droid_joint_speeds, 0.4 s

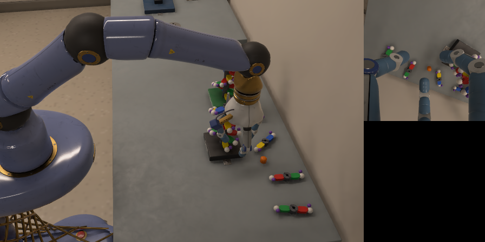R joints 24 44 25 68 -17 71 -89, 618 -103 992, 0 1 -100, 3 100 1, 52, tips 0 -34 146, 30 17 146, -29 17 146. Torso joints 535. Base. Camera 380 -711 1675, 11 72 -69, 99 -15 0

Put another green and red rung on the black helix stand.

[0.26, 0.21, -0.03, -0.04, -0.08, -0.17, 0.03, 0.63, 0.000, 0.000, 0.000, 0.000, 0.000, 0.000, 0.000, 0.000, 0.000, 0.003, 0.000, 0.000, 0.000]
